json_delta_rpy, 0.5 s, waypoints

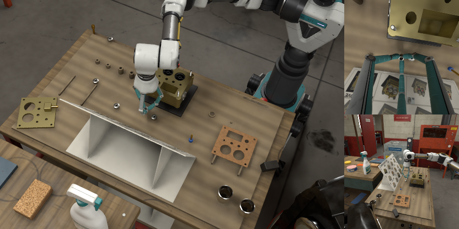R 745 -380 53, -3 -1 -100, 27 96 -1, 11, tips 0 -13 199, 10 5 199, -10 6 198. Base. Camera 1451 65 1250, -51 -24 -83, -51 86 7

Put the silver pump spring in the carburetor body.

{"arm": {"position": {"x": -56.5, "y": -2.9, "z": 94.9}, "rotation": {"roll": -2.2, "pitch": 10.2, "yaw": -6.1}, "grip": 0.00, "thumb": {"thumb_x": 0.0, "thumb_y": 6.3, "thumb_z": -2.2}, "index": {"index_x": -9.0, "index_y": -5.5, "index_z": -3.3}, "middle": {"middle_x": 8.7, "middle_y": -5.3, "middle_z": -3.4}}}
